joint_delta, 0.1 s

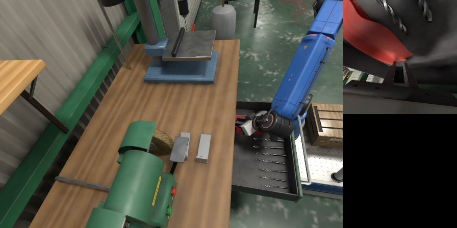R joints -65 -2 130 -43 77 128, 588 189 36, 49 -51 -71, 69 72 -3, 26. Camera 614 802 895, 30 -57 -77, -95 -23 -20

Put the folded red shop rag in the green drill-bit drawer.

R502501506492495508500
